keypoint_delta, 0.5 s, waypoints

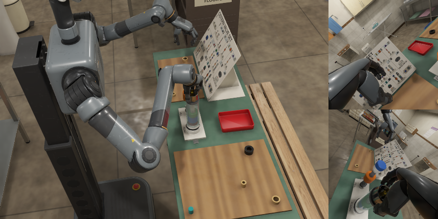R 33 1083 1171, 0 100 -2, 40 1 92, 56, tips 17 10 124, 27 83 125, 6 83 124, -13 41 61. L 21 1058 1517, 0 100 0, -100 0 5, 50, tips 17 -13 124, 27 -80 125, 6 -80 125, -13 -41 66. Base. Camera 1310, -5 70 71, 100 8 0

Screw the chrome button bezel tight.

R501499499580501509418499495t500500500i500500500m500501500r500499505 L500500501496501500505501499t500500500i500499500m500500500r500500500 B500500500
